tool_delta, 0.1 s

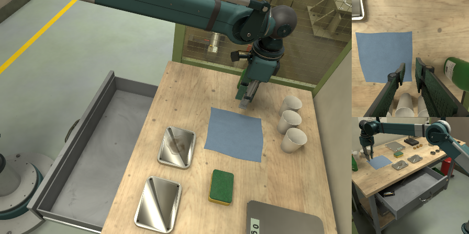R 307 630 608, 0 100 0, 25 0 97, 30. Camera 870, 7 78 63, 100 -9 0

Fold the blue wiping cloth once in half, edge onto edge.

R501500511500500500500
